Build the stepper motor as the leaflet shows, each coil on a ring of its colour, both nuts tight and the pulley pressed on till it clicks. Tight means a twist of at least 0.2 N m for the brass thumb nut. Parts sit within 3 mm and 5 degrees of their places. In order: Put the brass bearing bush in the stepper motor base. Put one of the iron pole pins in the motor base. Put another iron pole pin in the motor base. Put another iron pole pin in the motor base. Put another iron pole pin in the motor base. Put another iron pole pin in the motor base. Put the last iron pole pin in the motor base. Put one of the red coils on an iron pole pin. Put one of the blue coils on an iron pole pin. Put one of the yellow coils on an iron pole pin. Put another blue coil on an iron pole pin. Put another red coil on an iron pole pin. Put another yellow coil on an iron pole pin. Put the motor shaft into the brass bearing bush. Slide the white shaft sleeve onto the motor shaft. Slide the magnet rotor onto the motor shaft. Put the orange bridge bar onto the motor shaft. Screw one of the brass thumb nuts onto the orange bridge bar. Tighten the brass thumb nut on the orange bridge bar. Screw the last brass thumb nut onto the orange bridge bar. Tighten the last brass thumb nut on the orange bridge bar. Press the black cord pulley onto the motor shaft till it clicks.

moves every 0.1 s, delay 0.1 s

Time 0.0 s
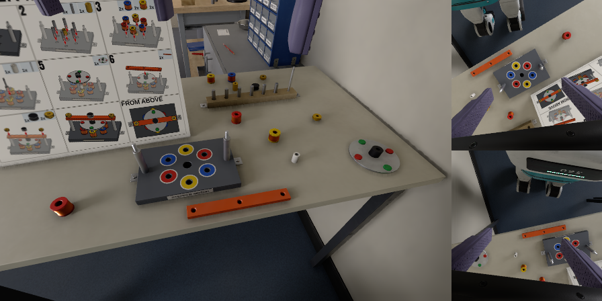C546 R529513284500600501402500517128e591481259 L467515321501600501401501516128e411483285 E509546

hold
R500498500 L500498500
R500493500e500493500 L500493500e500493500
R500485500e500484500 L500486500e499485500
R500479500e500479500 L500479500e500479500
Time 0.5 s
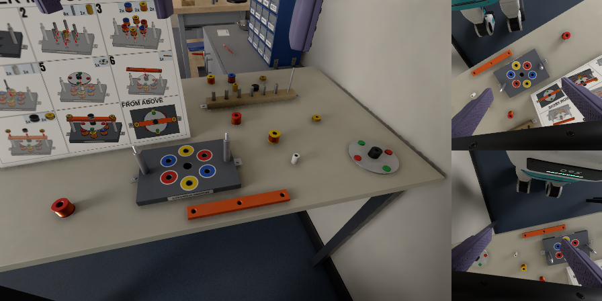C546 R529512284500600501401500517128e591481259 L467515321501600501401501516128e411484285 E509546

R500475500e498478500 L500475500e502478500
R500475500e498478500 L500475500e502478500
R500477500e499478500 L500477500e501479500
R500480500e500479500 L500479500e500479500
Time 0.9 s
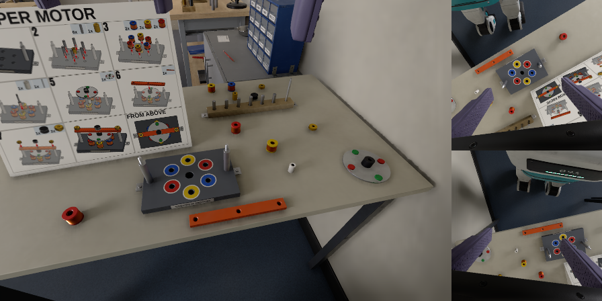C546 R529511284500600501401499517128e590481259 L467513322501600501401501516128e412484285 E509546

R500481500e500480500 L500481500e499480500
R500480500e500480500 L500480500e500480500
R500479500e500480500 L500480500e500480500
R500480500e500480500 L500481500e500480500
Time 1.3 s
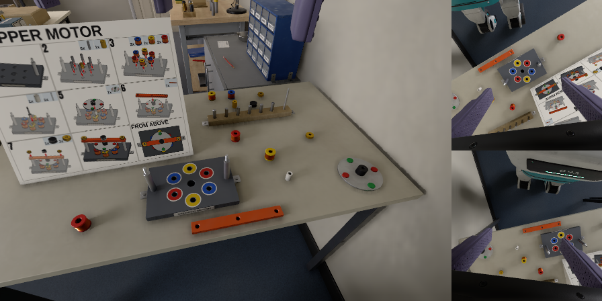C546 R529511284500600501402499517128e590481259 L467513322501600501401501516128e412484285 E509546

R500481500e500480500 L500481500e500480500
R500483500e501481500 L500482500e499480500
R500487500e503482501 L500487500e497482500
R500494500e503490501 L500494500e497490501
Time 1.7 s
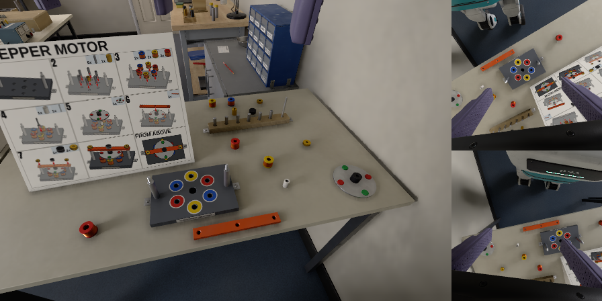C546 R529512284500600501401500517128e590481259 L467514321501600501401501516128e412484285 E509546

hold
hold
hold
hold
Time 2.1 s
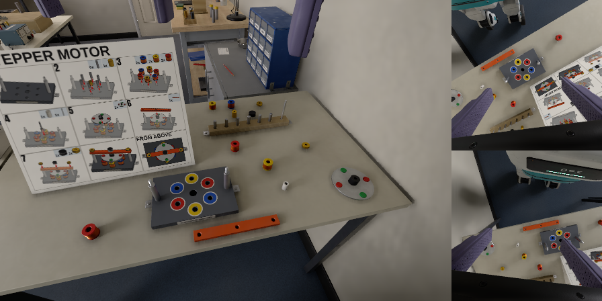C546 R529513284500600501402500517128e591481260 L467515322501600501401501516128e411484285 E509546

hold
B506500507
B517500520
B531501536
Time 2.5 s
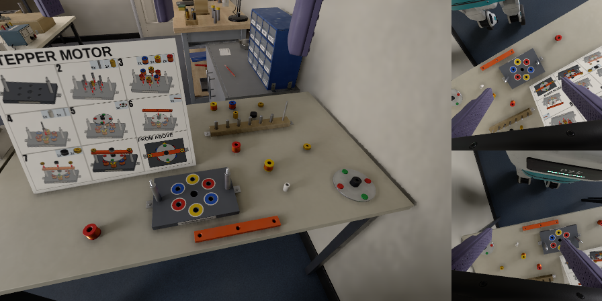C546 R529513284500600501401499517128e591481259 L467515322501600501401501516128e411484286 E509546

L499501504 B542502550
L498501503 B551503560
B556503566
B558503568
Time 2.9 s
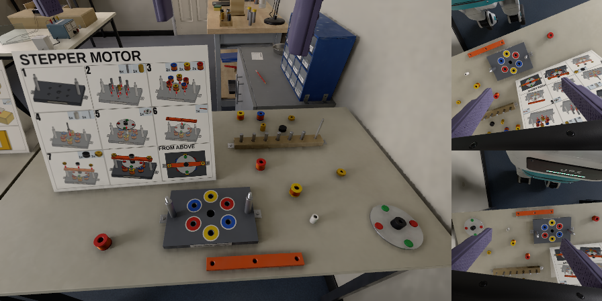C546 R529513284500600501402499517128e592481254 L466515321501600501401501516128e412484284 E509546

R499500501 B555503565
B549503558
B539502547
B527502533
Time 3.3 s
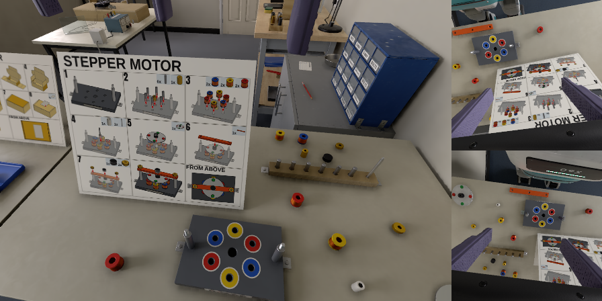C546 R529513284500600500402500517128e591481255 L466515321501600500401501516128e411483284 E509546

B513501516
R501499496 L502499498
hold
L501499498
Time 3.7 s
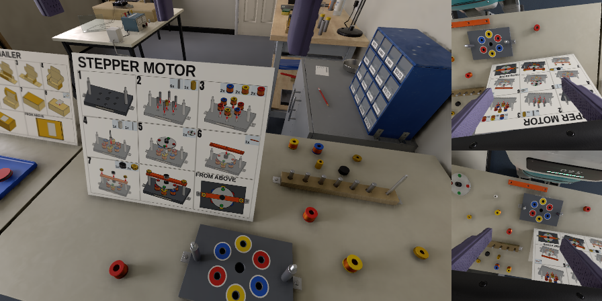C546 R529513283500600501401500517128e591481260 L467515322501600501401501516128e411484285 E509546

hold
hold
hold
hold
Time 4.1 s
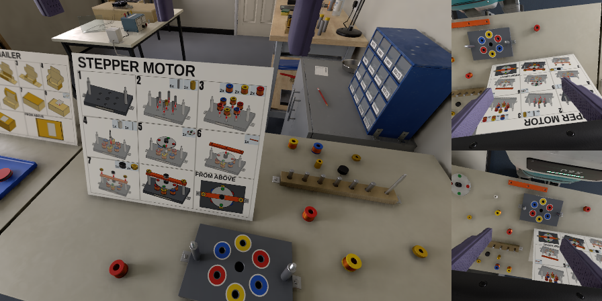C546 R529513283500600501402500517128e591481259 L467515321501600501401501516128e411483285 E509546

E497502
E479513
E451530
E426545
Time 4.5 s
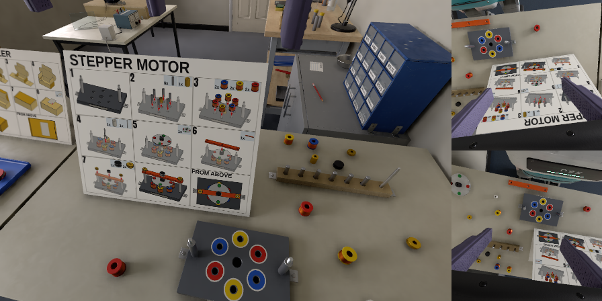C548 R527512285500600501401500513128e590480264 L463515320501600501401501512128e408483281 E507548

E418550
E433541
hold
hold
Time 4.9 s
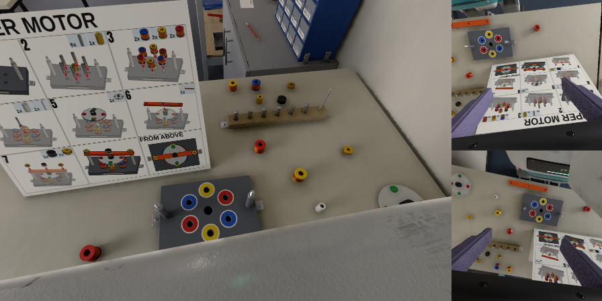C559 R509509293499600501402500481128e575477293 L437511307501600501402501480128e398480253 E488559

hold
hold
hold
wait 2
R501508508500500500460e505501500
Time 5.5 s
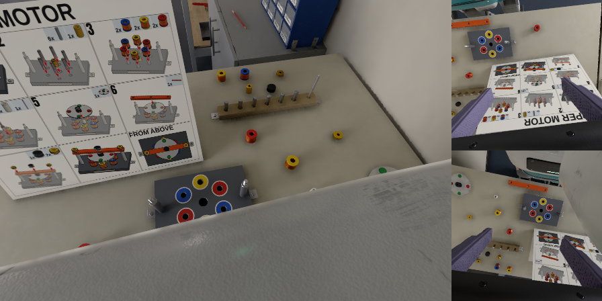C560 R507509294499600501403500478128e573477296 L435511305501600501403501476128e397479249 E486560

R503517517500500500460e510503501
R504528526500500500460e512510507
R505536531
R505540534500500500460
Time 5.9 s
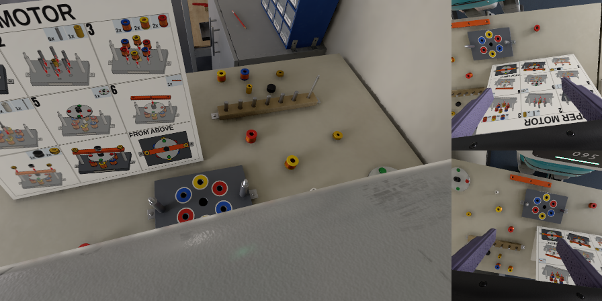C560 R508518302499600500403500477102e576479297 L435511305501600501403501476128e397479249 E486560

R505541534500500500460
R505541534500500500463
R506541534e509521512
R506542533e509520510
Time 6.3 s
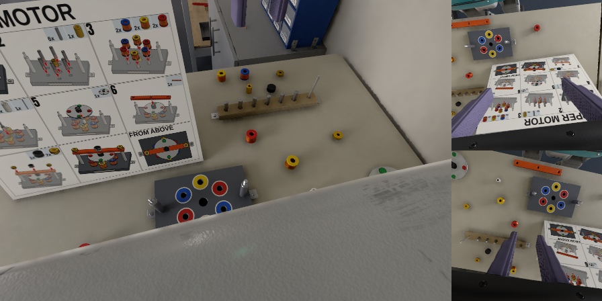C560 R510537317500600500403500477036e581489305 L435511305501600501403501476128e397479249 E486560

R506543533e507521510
R505542534
R505541534
R505541534
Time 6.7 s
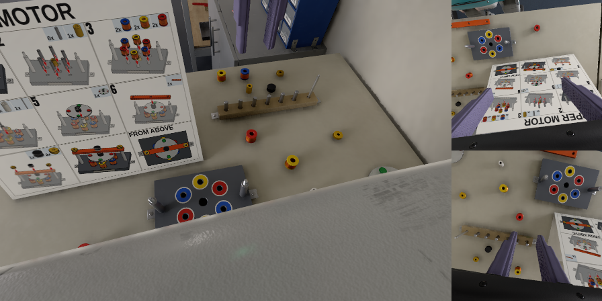C560 R513555332500600500403500477036e583498310 L435511305501600501403501476128e397479249 E486560

R504542534
R504542534
R504541534
R504540534
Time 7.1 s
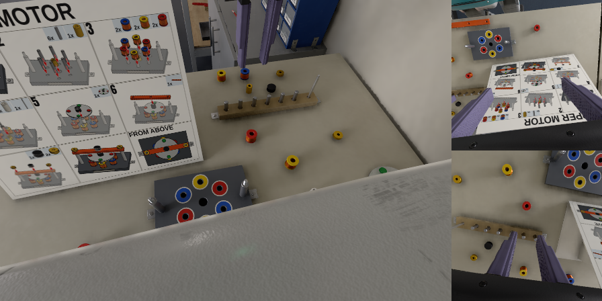C560 R515574347500600499403500477036e582509315 L435511305501600501403501476128e397479249 E486560

R504539533
R505540533
R505540533
R504540532
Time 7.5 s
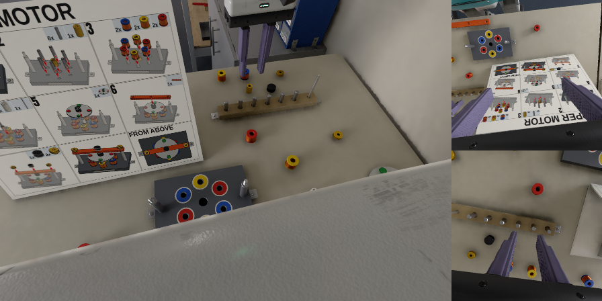C560 R517592362500600499403500477036e578519318 L435511305501600501403501476128e397479249 E486560

R505540532e484520505
R504540533e479521504
R503538532e475524504
R502531524e479521501
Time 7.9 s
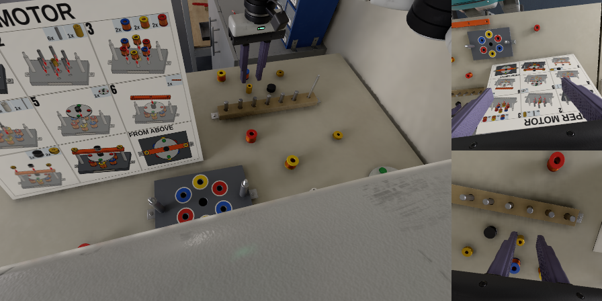C560 R520610376500600499403500477036e570529321 L435511305501600501403501476128e397479249 E486560

R501521516e484514500
R500511509
hold
hold
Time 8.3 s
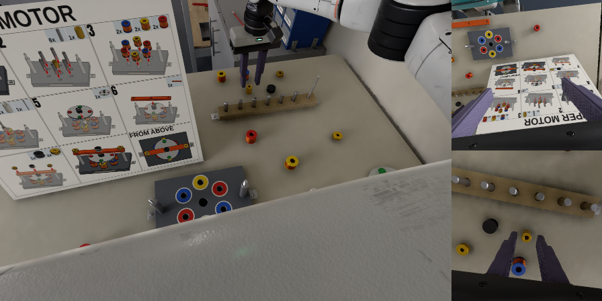C560 R521619382500600500403500477036e562537322 L435512305501600501403501476128e397480249 E486560

hold
hold
hold
R500507502
R500514503
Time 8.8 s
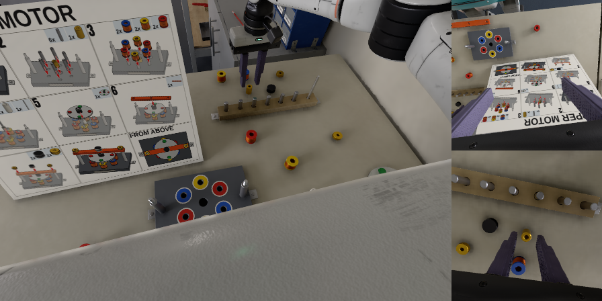C560 R520619382500600500403500477036e562537322 L435512305501600501403501476128e397480249 E486560

R499514501501500500500
R499510500
R500505500
hold
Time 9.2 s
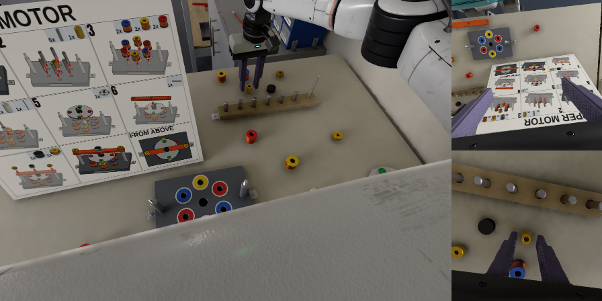C560 R520624383500600501403500478036e561540322 L435512305501600501403501476128e397480249 E486560

hold
R500500500500500500464
hold
hold
hold
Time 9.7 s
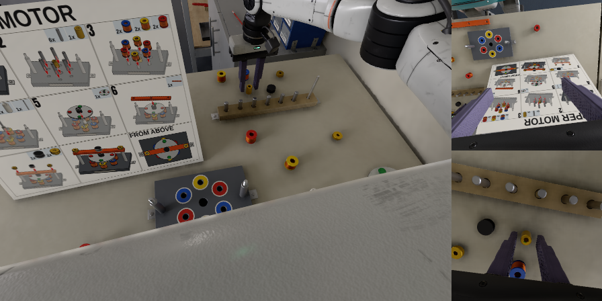C560 R520624383499600501403500477030e560540322 L435512305501600501403501476128e397480249 E486560

hold
hold
R500494499
R500482498500498500500
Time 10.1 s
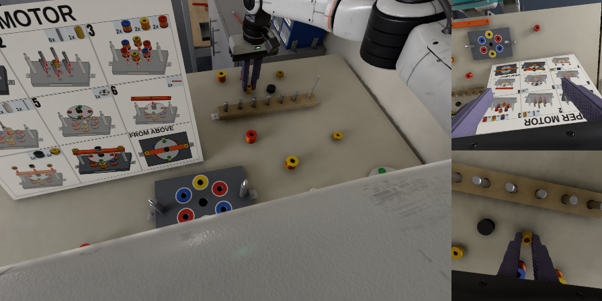C560 R520624383500600501403500477019e560540322 L435512305501600501403501476128e397480249 E486560

R498470492500496500500
R494462482499493500500e518475499
R490465470499492500500e522475498
R486477459499491500500e523479496
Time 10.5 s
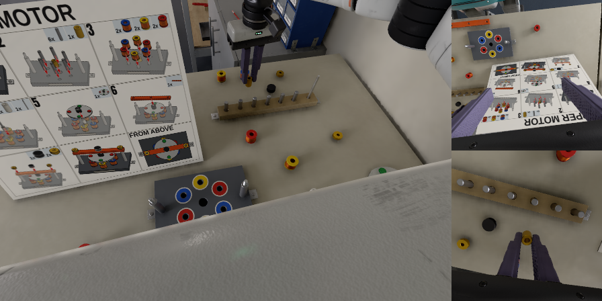C560 R518610377499600502405500470019e566532322 L435511305501600501403501476128e397479249 E486560

R484489451499491500500
R484497448499491500500
R483501448499491500500
R482504449499492500500
